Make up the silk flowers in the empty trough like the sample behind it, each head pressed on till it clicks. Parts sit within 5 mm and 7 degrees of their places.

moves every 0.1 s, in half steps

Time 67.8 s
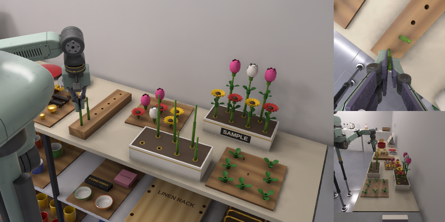C534 R435668508497599514598500522005e352623473

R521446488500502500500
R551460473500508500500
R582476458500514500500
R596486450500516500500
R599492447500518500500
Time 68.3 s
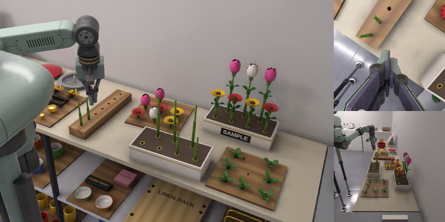C534 R451658500498599514599500513000e365615479

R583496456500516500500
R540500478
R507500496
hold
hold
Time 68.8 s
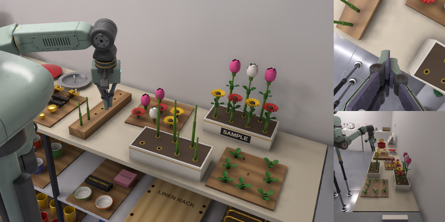C534 R462658494499599514600500506000e374612484

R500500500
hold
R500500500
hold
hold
